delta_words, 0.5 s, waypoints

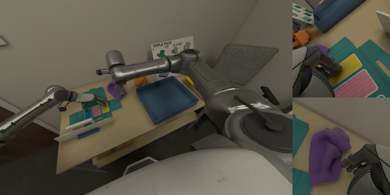R -167 461 450, 3 97 -23, -20 24 95, 104, tips 9 -10 133, 25 112 135, 6 113 135, -11 113 131. L -352 574 372, 2 100 2, -90 3 -44, 104, tips 9 9 133, 25 -112 135, 7 -114 135, -11 -113 131. Base. Camera 590, 0 78 63, 100 0 0

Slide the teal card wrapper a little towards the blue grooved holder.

R left 16 near 10 tipaway 2 ccw 1 tipright 1t500500500i500500500r500500500 L down 3 near 1 tipaway 0 close 13t500497501i500500500m500505501r500500500 B500500500
